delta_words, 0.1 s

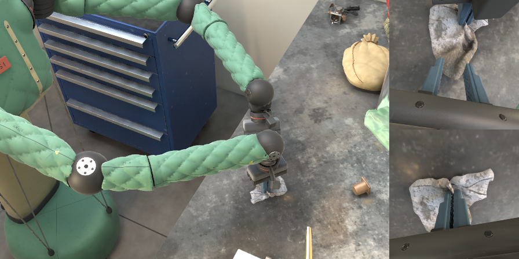R 130 1297 893, 0 100 -1, -93 -1 -38, 2. L 130 1264 993, 3 85 -53, -100 0 -5, 32. Camera 1310, -5 75 66, 100 7 0

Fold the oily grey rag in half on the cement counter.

R down 1 tipaway 0 close 2 L left 3 down 9 near 3 close 3
